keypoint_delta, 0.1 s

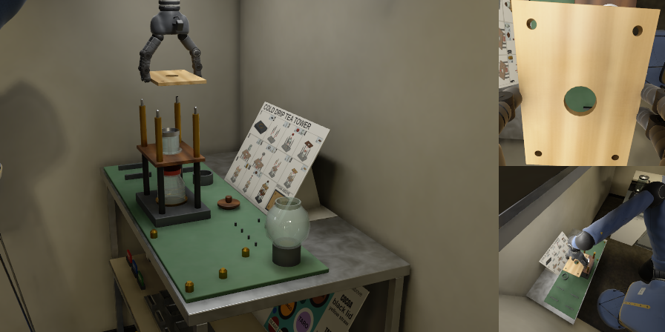R -225 249 1654, 0 100 0, -91 0 -42, 134, tips 0 -81 177, 15 76 178, -15 76 179. Base. Camera 643, 0 31 95, 100 -1 0

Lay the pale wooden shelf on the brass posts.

R501499462486501492513499504t500521503i500483502m500485502
